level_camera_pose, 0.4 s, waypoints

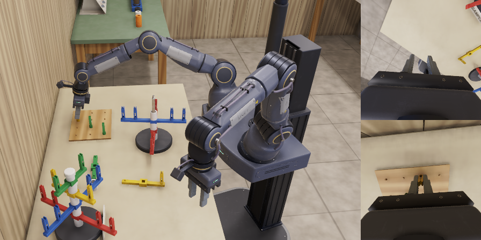R -435 1030 1443, -20 98 -3, -14 0 99, 12. L 74 800 744, 0 100 0, -65 0 76, 34. Base. Camera 1071, 2 59 81, 100 -3 0
R391757611480598497486500599012 L518700436500600500435500576034 B500500500

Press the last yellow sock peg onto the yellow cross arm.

R394749607480598497484500599000
